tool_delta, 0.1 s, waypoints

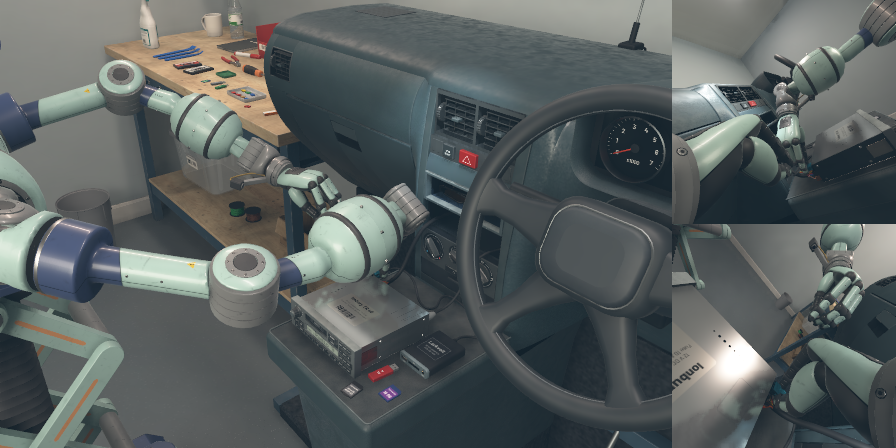R 68 665 1010, 20 97 17, -62 -1 78, 3, tips 15 34 124, 16 58 126, 7 45 63, -10 43 55. L -33 592 1081, 49 79 -36, -64 61 46, 0, tips 14 -43 123, 21 -51 126, 4 -49 124, -12 -51 122. Camera 713, -1 49 87, 100 2 0

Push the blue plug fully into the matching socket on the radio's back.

R503500498500500500497t501510497i501490497m500500500r500499501 L500500500499500500500t501495498i499506498m500501499r500500500
